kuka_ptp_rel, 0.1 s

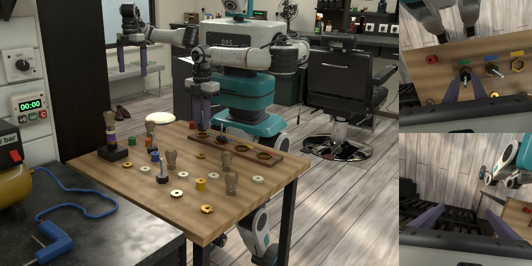R joints 114 100 -84 129 -74 115 -147, 256 -421 180, 0 0 -100, 0 100 0, 128. L joints 94 20 -93 114 92 -87 89, 346 30 60, 0 0 -100, 8 100 0, 31. Torso joints 353. Base. Camera 1379 803 542, -74 -56 -37, -61 80 0

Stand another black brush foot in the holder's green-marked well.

L: PTP_REL {A1 -0.41, A2 0.07, A3 -0.42, A4 0.13, A5 -0.59, A6 0.36, A7 0.08}
L: GRIP(0.4)
